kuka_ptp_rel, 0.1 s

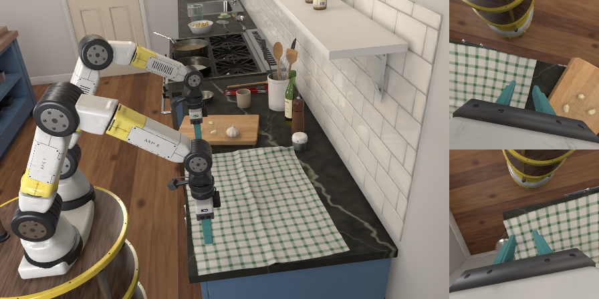R joints 1 20 -6 103 -8 56 -2, 567 -238 97, 0 0 -100, 0 100 0, 43. L joints 5 22 -13 98 -5 57 -15, 567 321 100, 0 0 -100, 0 100 0, 44. Camera 582 -1185 939, 5 86 -51, 99 -10 -7

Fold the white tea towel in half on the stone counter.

R: GRIP(46.0)
